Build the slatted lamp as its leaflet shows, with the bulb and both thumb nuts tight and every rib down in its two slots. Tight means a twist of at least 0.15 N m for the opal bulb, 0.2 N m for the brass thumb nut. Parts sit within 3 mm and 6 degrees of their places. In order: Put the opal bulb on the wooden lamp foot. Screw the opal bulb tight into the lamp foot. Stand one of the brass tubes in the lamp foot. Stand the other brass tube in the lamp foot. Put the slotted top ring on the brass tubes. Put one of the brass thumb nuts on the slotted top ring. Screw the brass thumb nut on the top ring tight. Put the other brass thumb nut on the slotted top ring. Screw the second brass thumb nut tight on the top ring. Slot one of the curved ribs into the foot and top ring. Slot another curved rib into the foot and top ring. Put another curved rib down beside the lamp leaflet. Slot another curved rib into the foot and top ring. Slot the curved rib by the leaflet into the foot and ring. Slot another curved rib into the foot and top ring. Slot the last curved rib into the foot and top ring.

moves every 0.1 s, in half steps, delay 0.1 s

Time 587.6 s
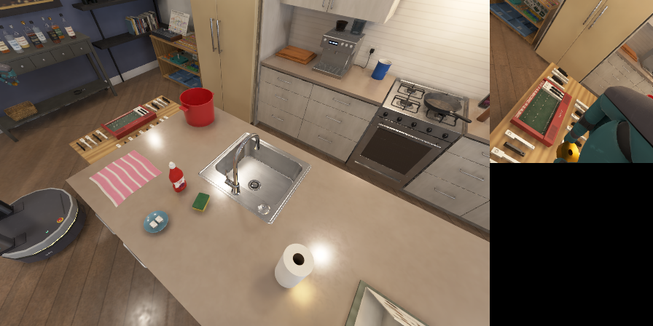C550 R163660533500600500564500577003t515530623i516563622m507533574r492530567l483531559e132625498

hold
hold
hold
hold
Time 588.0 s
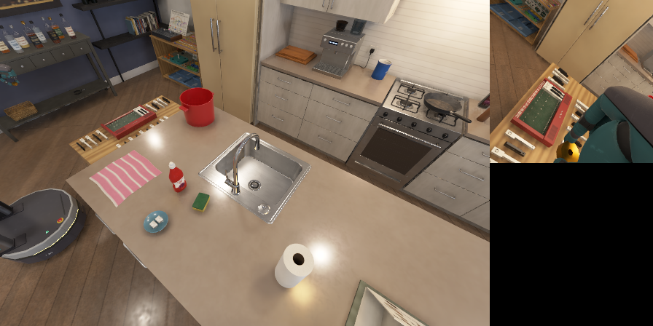C550 R163660533500600500564500577003t515530623i516563622m507533574r492530567l483531559e132625498

hold
B500497500
B501493501
B501489502
B501485502
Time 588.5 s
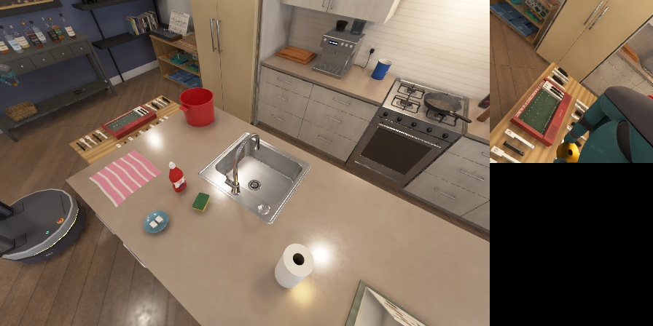C550 R164660532500600500564500577003t515530623i516563622m507533574r492530567l483531559e134625497

B501481502
B502477503
B503473504
B503469504
